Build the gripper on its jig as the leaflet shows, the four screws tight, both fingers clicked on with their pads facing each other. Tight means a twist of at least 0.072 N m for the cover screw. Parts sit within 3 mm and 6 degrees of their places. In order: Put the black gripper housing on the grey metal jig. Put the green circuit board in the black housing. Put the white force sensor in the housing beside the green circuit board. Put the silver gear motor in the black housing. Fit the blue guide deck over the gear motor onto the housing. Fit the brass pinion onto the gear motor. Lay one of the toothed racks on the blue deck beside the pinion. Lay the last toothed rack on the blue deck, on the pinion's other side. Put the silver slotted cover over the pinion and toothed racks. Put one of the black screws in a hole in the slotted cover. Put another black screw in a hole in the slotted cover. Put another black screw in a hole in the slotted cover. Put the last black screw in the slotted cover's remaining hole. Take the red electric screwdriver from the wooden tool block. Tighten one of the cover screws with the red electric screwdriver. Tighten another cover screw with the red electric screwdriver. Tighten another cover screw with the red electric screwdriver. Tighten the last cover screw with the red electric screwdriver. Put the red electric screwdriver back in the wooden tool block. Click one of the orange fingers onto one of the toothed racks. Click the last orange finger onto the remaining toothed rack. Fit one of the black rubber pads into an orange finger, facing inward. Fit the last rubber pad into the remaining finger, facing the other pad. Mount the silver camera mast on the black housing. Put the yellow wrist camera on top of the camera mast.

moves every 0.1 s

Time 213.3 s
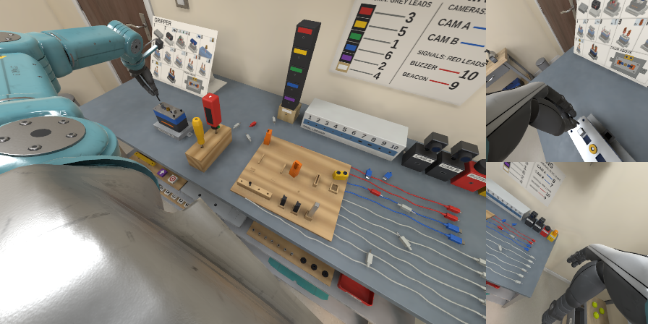C552 R637537210500600500570500571096t515488623i521606624m504606625e599531138 L414599415526596502578480441002t515461624i524446625m507443625e406534328 E545552

L499502500499490499500
L500502499499496500500
hold
hold
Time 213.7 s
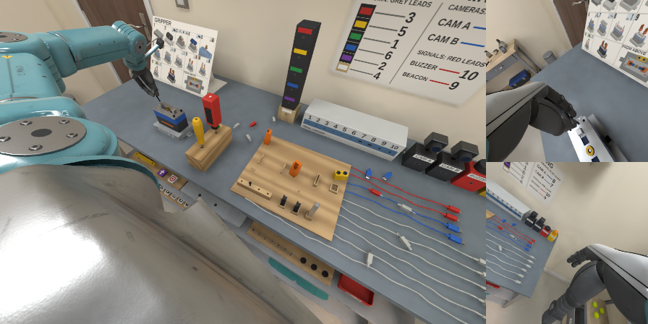C552 R637537210500600500570500571096t515488623i521606624m504606625e599531138 L414600415527596504583479448002t515461624i524446625m507443625e407535329 E545552

hold
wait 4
L502503504501500499500
L503506507501499499500
L503506507501499499500
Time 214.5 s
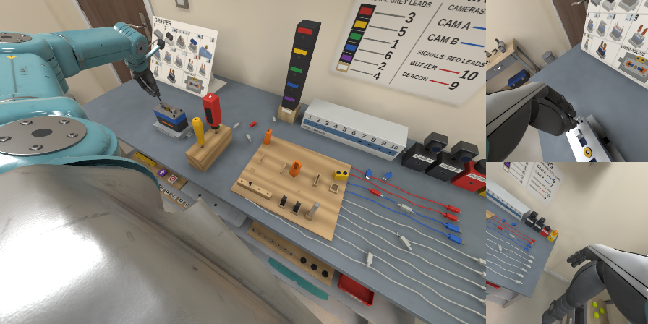C552 R637537210500600500570500571096t515488623i521606624m504606625e599531138 L414601417527596504583479449002t515461624i524446625m507443625e408535331 E545552

L502504505
L501503503
L500503501
L499503501
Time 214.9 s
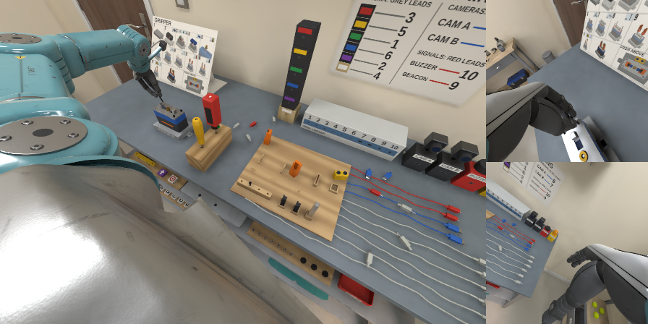C552 R637537210500600500570500571096t515488623i521606624m504606625e599531138 L415602418528596505583479449002t515461624i524446625m507443625e409536332 E545552

L499502500
L499502500
L499502500
L499503500
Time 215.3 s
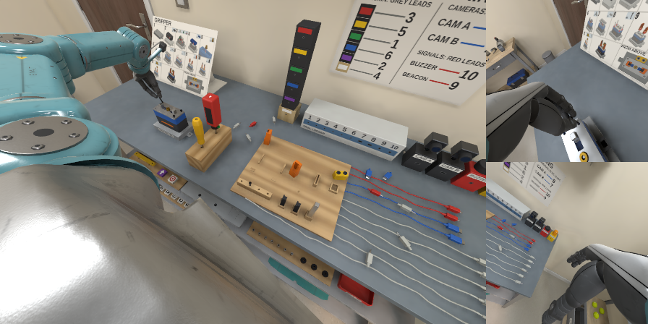C552 R637537210500600500570500571096t515488623i521606624m504606625e599531138 L414603418528596505583479449002t515461624i524446625m507443625e409536332 E545552

L499503500
hold
hold
hold
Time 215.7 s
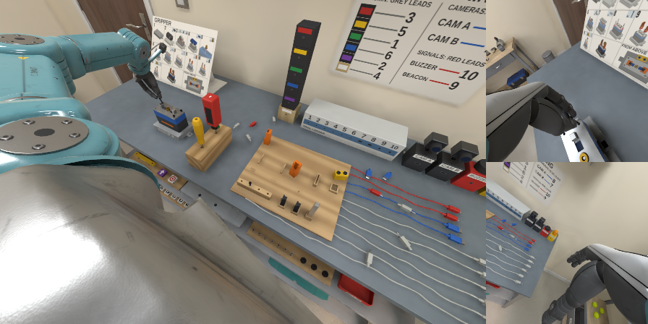C552 R637537210500600500570500571096t515488623i521606624m504606625e599531138 L414604418528596505583479449002t515461624i524446625m507443625e409536332 E545552

L502500499502500504500
L504500499503500508500
L503501499502500506500
L501502499
